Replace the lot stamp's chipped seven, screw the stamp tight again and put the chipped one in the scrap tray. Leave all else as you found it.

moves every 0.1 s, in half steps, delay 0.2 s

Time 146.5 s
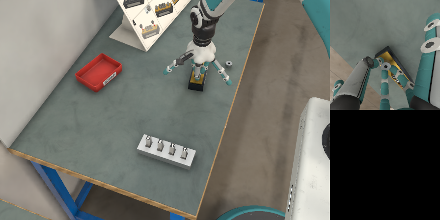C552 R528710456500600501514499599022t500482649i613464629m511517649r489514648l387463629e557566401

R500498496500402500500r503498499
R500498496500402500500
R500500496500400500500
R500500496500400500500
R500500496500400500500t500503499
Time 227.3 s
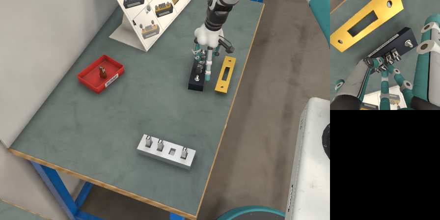C552 R532709475485599503404484524012t500481650i612464630m506509649r493510648l388464630e566573408

R498496498t500511493
Rt500511493
R500496500t500512492
Rr501495498
R502498498m499494498
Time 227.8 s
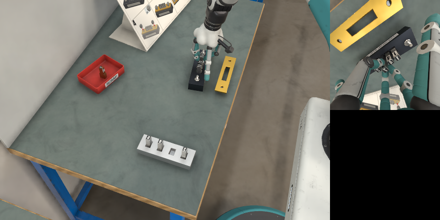C552 R532709476485599503404484524012t500485647i612464630m506511650r493512649l388464630e566573408

hold
R502500496
hold
R502500498
R500500498
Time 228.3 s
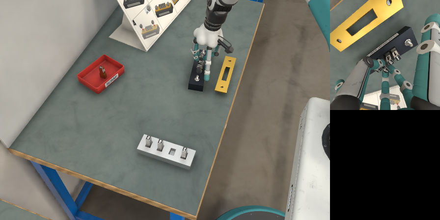C552 R532710476485599503404484524012t500487645i612464630m507513650r492513650l388464630e566573408

R500500498
R500500498
R502500498
R502500498
R502500498
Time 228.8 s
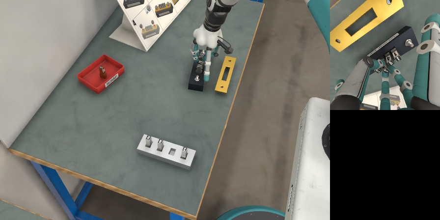C552 R531710476485599503404484524012t500487645i612464630m507513650r492513650l388464630e566574409

hold
hold
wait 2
R504498498
hold
R504500498
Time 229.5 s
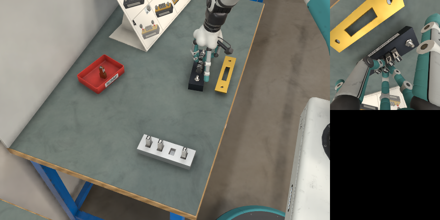C552 R532711476485599503404484524012t500487645i612464630m507513650r492513650l388464630e566574409

R504500498
R504502498
hold
R502500498
R502500498
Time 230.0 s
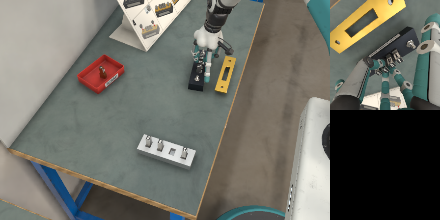C552 R532712476484599503404484524012t500487645i612464630m507513650r492513650l388464630e566575409

R502502498
hold
R502500498
hold
R502500496
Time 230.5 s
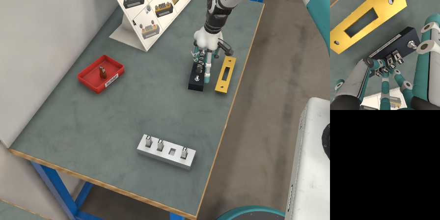C552 R532713476484599503404484524012t500487645i612464630m507513650r492513650l388464630e566575409

hold
R502500496
R502502498
hold
R502496496
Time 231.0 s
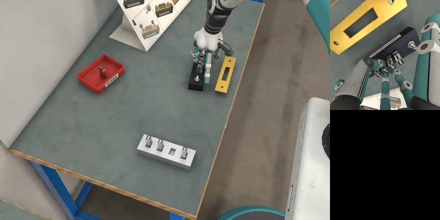C552 R532713476484599503404484524012t500487645i612464630m507513650r492513650l388464630e566576409

hold
hold
hold
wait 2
R502498498t500499501i501500499m499496499r501497499l499500499
Rt500501500i501500500m499500500r500499500l499500500
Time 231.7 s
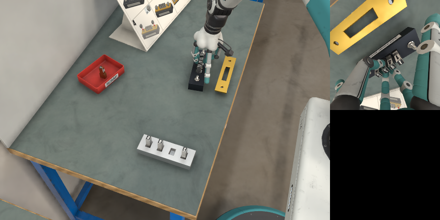C552 R532713476484599503404484524013t500487645i612464630m507513650r492513650l388464630e566576409

Rt500499500m500501500r500501500
Rm501501499r499501499
Rt500499499i500500501r499501499l500499500
Ri498500502m502501499
Rt500495500i499500502m504504500r497504500
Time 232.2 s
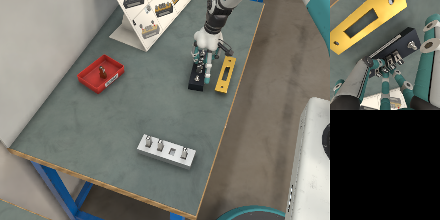C552 R532713476485599503404484524016t500486645i612464629m507515650r492515650l388464630e566576409

Rt500490501i500499500m507506498r495506499l500501500
Rt500487501i502499498m508507497r494506498l499500499
Rm505505497
Rt500496501i501500499m503502499r497502499
Rl497499497
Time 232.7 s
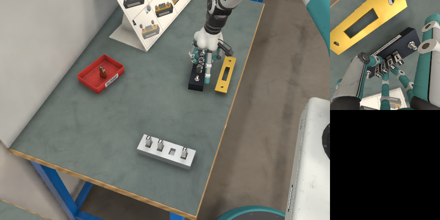C552 R532713476485599503404484524033t500475646i613463629m514520647r487520648l389464631e566576409

R500494498t500502501m500499500
R498490498t500502500r500499500
R498484498t500502500
R500476498
R500470498
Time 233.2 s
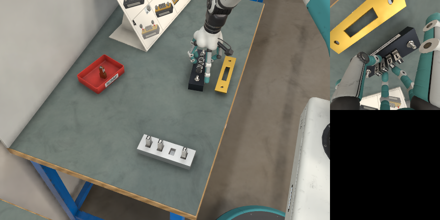C552 R532712476485599503404484524036t500474647i613463629m515521647r485521647l389464631e566575409

R500466498
R502472498
R502484498
hold
hold
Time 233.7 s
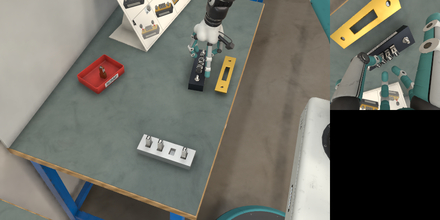C552 R532705476485599503404484524035t500475647i613463629m515521647r485520647l389464631e566570407

R512496495500500498500t500499500m501501500r499501500
R523492490500502496500t500495500m503504500r497504500
R533490485499504494500t500492500m505506500r495507500
R538490482497504492500t500490500m506508500r494509500
R542496482497504492500t500489500m507509500r493510500
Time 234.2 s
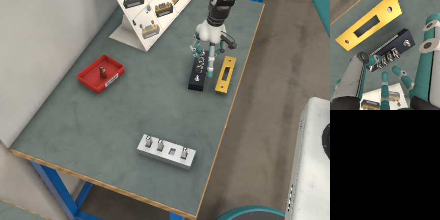C552 R535704475487599503404486525039t500472647i613463629m516522647r484522647l389464631e567569407

R542498482499504492500t500489500m506509500r494509500
R542502480499504492500
R540504480497504490500t500496500
R538506482497504490500
R537510484499504492500m501501500
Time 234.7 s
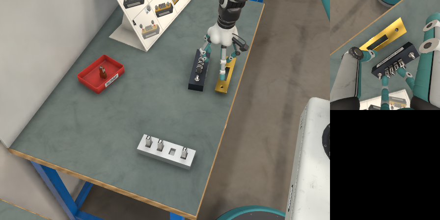C552 R546704470494600501404494529068t500457647i613463629m524534647r476534647l388464630e570565406

R533520487
R525530487500502496500
R519536490
R514538495
R508540497
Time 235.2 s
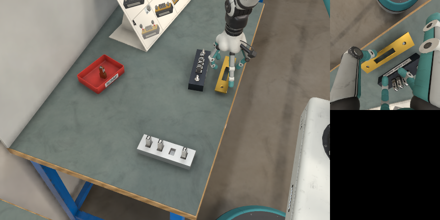C552 R555710467500600500405500531070t500457647i613463629m525535647r475535647l388464630e572566407

R504540496
R501532494
R502520496
R502508496
hold
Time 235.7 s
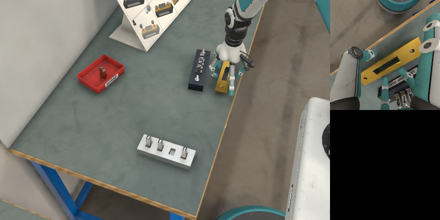C552 R556721466500600500405500531070t500457647i613463629m525535647r475535647l388464630e572574411

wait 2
Rt500509502m496495501r504494501
hold
Rt500511501m496495501r504494500
Rt500513498m495493499r505493499
Rm495493499r505492498
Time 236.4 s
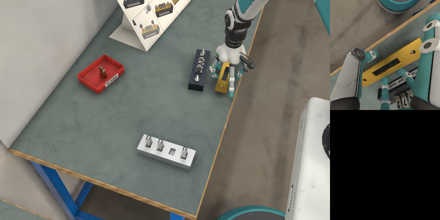C552 R556722466500600500405500531061t500463648i613463629m523532648r477532648l388464630e572574411

Rm495492498r505493498
Rt500506498m495492498
Rt500510497m495491497
Rt500513496m495490497
Rt500516495m495489496
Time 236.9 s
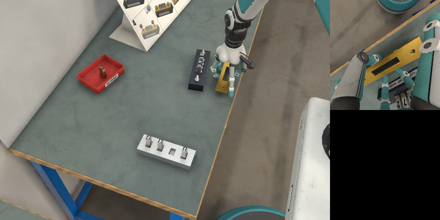C552 R556722466500600500405500531048t500472648i613463629m520528648r480528648l388464630e572574411

Rt500518493
hold
hold
R500496498t500502497m495490497
R502494498t500503496m496489496
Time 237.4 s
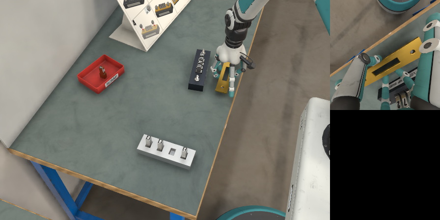C552 R556722466500600500405500531048t500474648i613463629m519529648r481529648l388464630e572574411

R502490498t500504495m496488496
R502486498t500509494m497488496
R500484498t500514494m496488496
R500482498t500516494
R500478498
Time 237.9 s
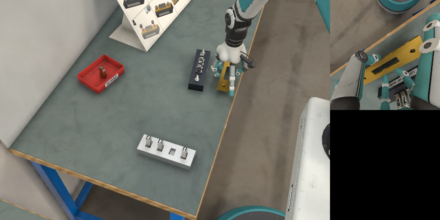C552 R556720466500600500405500531047t500471646i613463629m519526647r482527647l388464630e572573411

R500478498
R500484498t500506500m495494497
Rt500509500m492491496
hold
Rt500514497
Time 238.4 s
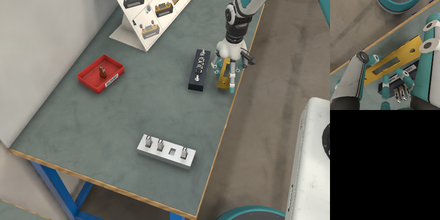C552 R556717466500600500405500531047t500472648i613463629m519527648r482528648l388464630e572570409

Rt500518493m495489496r502495499
Rt500522489m498487496r503491498
R502496498m500485496r503490498
Rm500485496r502488497
Rt500518489m500485496r500485495
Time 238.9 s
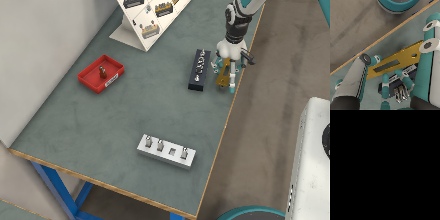C552 R556717466500600500405500531045t500475649i613463629m518530649r483527648l388464630e572570409

Rt500517490m500485496r500485496
hold
hold
hold
hold
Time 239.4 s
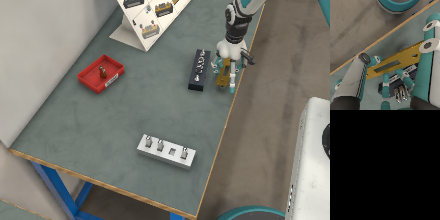C552 R556717466500600500405500531045t500476647i613463629m519530649r484527648l388464630e572571409

hold
R502500496504500500500
R501502494508500499500
R499502494510500499500
R501500494510500499500
R501500494508500501500
R502500496508500501500
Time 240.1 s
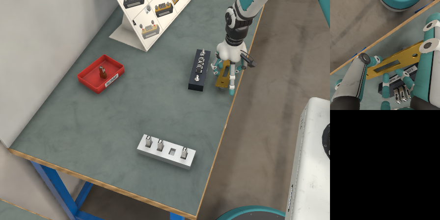C552 R556718466501600506405499531045t500476647i613463629m519530649r484527648l388464630e572570409

R502502496508500499500
R500502496508500499500
R499502494508500499500
R501500494510500499500
R502502496510500499500
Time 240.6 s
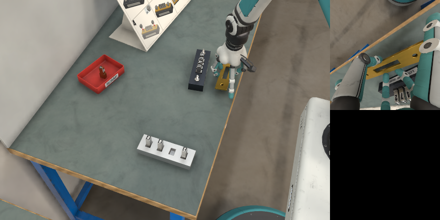C552 R556719466501599513405496531045t500476647i613463629m519530649r484527648l388464630e571569408

R502500496
R500500496502500500500
hold
hold
R502498498
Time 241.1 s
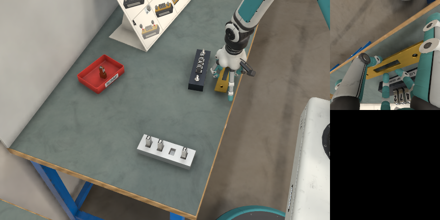C552 R556720465501598520405495531045t500476647i613463629m519530649r484527648l388464630e570569407

R502500498
hold
R504500496
hold
R502496498500500500500
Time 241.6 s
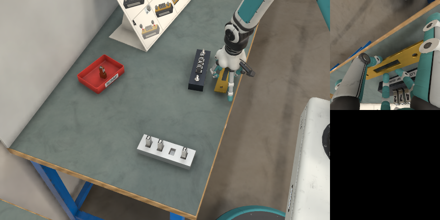C552 R556721465501598520405495531045t500476647i613463629m520530649r484527648l388464630e570569408

hold
hold
hold
hold
hold
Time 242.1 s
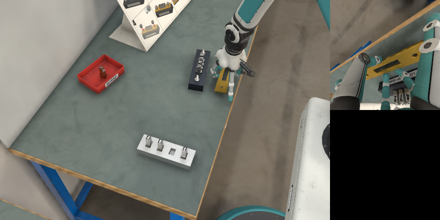C552 R556720465501598520405495531045t500476647i613463629m520530649r484527648l388464630e570569408

R502500496t500501500m497490497r500489497
Rm500496499r500496499l499500500
Rt500501500m500501500r500501500
R504502496t500502498m501502500
Rm501502500r499503500l500500501
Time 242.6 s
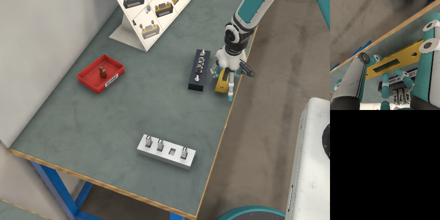C552 R556721465501598520405495531046t500473648i613463629m519529649r483526648l388464630e570569408

Rt500500499m502501500l502500502
Rt500497500m503502500r497503500l502500502
Rt500491500m504502499r495505500l500499500
Rt500489500m504502498r493506500l498499498
R500498500t500488500m504503498r491506499
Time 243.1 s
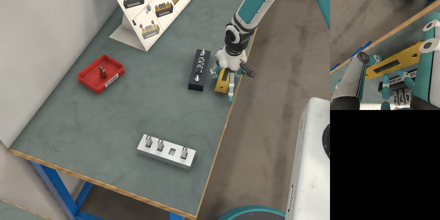C552 R556721465501598520405495531052t500472647i613463629m521533649r482530648l390464632e570569408

R502498500496500500500t500489500m505505498r493506499
R502500500490502501500t500492500m504504499r496504499
R502500502486502501500m502502499r499501499l499500499
R502500502484500502500m500499500
R502500502484500502500r501499500
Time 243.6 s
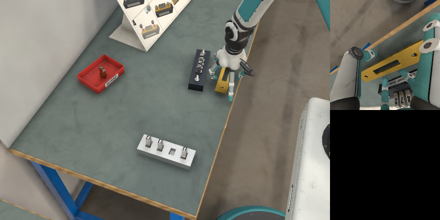C552 R556721465501599515405496532075t500456647i613463629m527538647r473537647l388463630e570570408

R500500500484500502500
R500500500486500501500
R502500500492500501500l498499498
R502498498
hold
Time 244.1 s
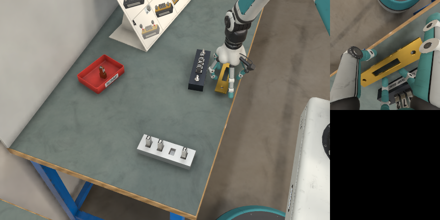C552 R556722466500600501405500532074t500455647i613463629m527537647r474537647l389464631e572574411

Rl499500499
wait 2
R502496496t500503500m498498500r501498500
R504494496t500502500m499498500r501499500
Rt500508498i498501502m496495499r504495499l499500499
Rt500502500i500501500m499499500r501499500l498499498
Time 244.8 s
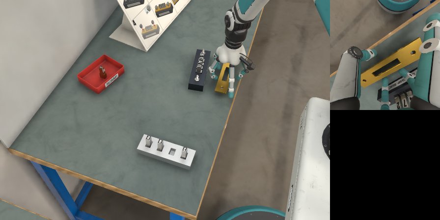C552 R556722465500600500405500532073t500456647i613463629m527536647r474536647l389464631e572574411

Rt500501500i500501500m499499500
Rt500509497i498501502m495493497r505493498l500500499
Rt500510500i495501504m495493501r504494501l502501502
Rt500510502m496495502r503495502l502501502
Rt500509502m497495501r503495501
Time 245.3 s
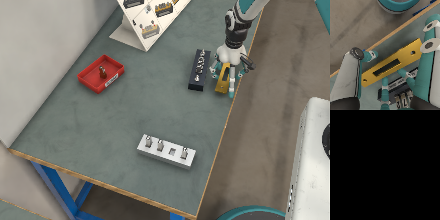C552 R557722465500600501405500532064t500461646i612464630m524533646r476533646l388463630e572574411

Rt500508500m497494501r503494501
Rt500508499m497494501r503494501
Rt500512498m498493501r503494501
Rt500516495m497491499r504492499
Rt500519493
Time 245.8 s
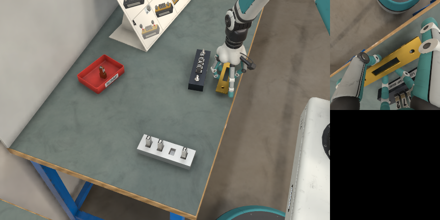C552 R556721465500600501405500532049t500473648i607465633m520529649r480529649l390464632e572574411

hold
hold
R500500498t500504496
R500498498t500505494
R500494498t500505494
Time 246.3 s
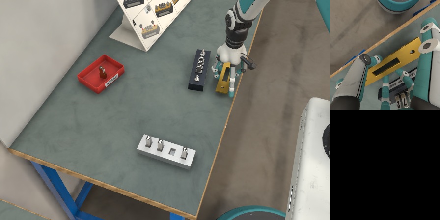C552 R557721465500600501405500532048t500476649i607465633m520530651r480530650l390464632e572574411

R502492498t500511493
R502490498t500515493
R502486498t500519493
R500484498
R500484498
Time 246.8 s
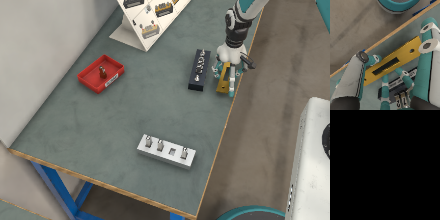C552 R557721465500600500405500532048t500473646i607465633m520528650r481529650l390464632e572573410

R502486498t500503500
R502490498t500503500
Rt500505500
Rt500511497
Rt500516494
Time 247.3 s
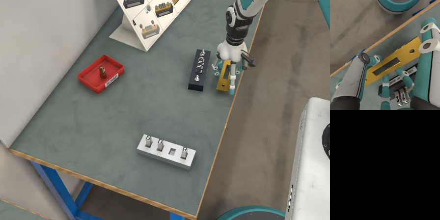C552 R557718465500600501405500532048t500473648i607465633m520529651r481529650l390464632e572571410

Rt500520490
hold
hold
hold
hold
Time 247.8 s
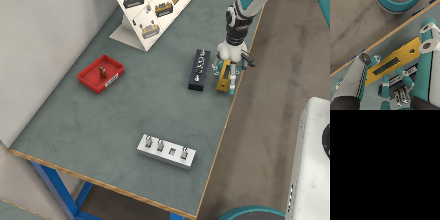C552 R557718465500600501405500532048t500476648i607465633m520530651r481531651l390464632e572571410

hold
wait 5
R502488498
R502478498500498502500
R502468498
R502462498
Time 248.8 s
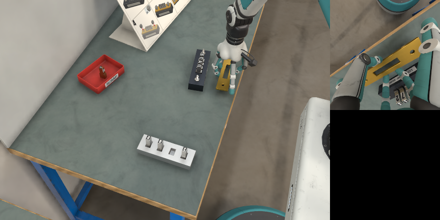C552 R557717465500600500405500532049t500477647i607465633m520531651r481532651l390464632e572571409

R500460496500498502500
R496462496
R486468503500498502500
R477474506
R473476507500498502500
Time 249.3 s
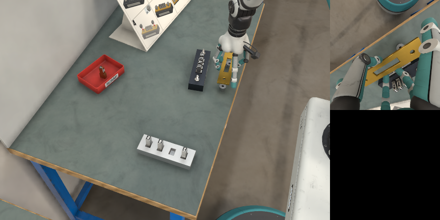C552 R556708465498600501405498530049t500477647i607465634m520531651r481532651l390464632e574564406

R471476507502496502500
R471484507502496502500
R469490507
R467494509500498502500
R467496509500496504500
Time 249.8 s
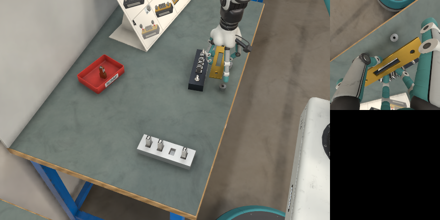C552 R548704468497600501404497528049t500477647i607465634m520531651r481532651l390464632e571563404

R469498509
R471498509502498502500
R469498509502498502500
R467500507
R471506507500498502500
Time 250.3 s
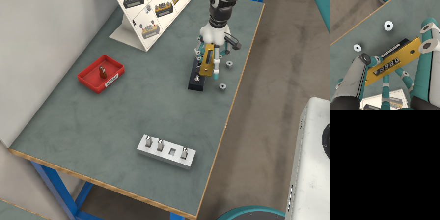C552 R538704471495600502403495525049t500477647i607465634m520531651r481532651l390464632e567566405

R479512506
R490514503
R498510500
R502504498
hold
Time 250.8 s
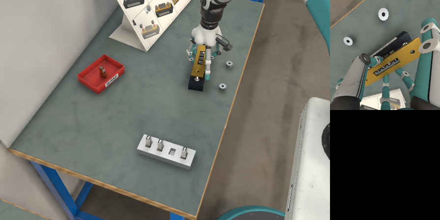C552 R532708473494600501403494524049t500477647i607465634m520531651r481532651l390464632e563571407

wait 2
R500496498
R500498498
R500500496
hold
R502498496
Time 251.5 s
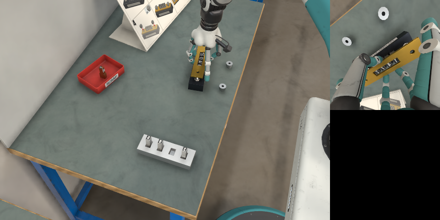C552 R532709473494600502403494524049t500477647i607465634m520531651r481532651l390464632e563572407

R502500498
R502500498
R502498498
R502498496
R502500496
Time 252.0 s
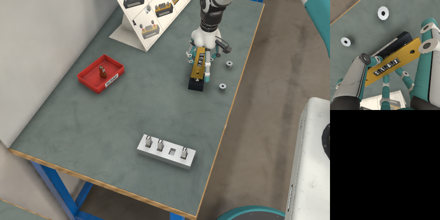C552 R532710473494600502403494524049t500477647i607465634m520531651r481532651l390464632e563573407

hold
R502500498
R502502498
R502502498
R500500498
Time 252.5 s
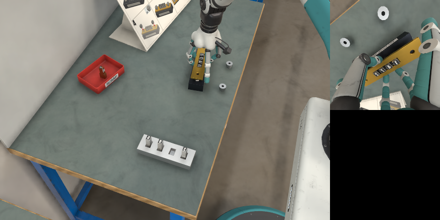C552 R532711473494600502403494524049t500477647i607465634m520531651r481532651l390464632e563574407

hold
hold
R502498498
hold
R502500498
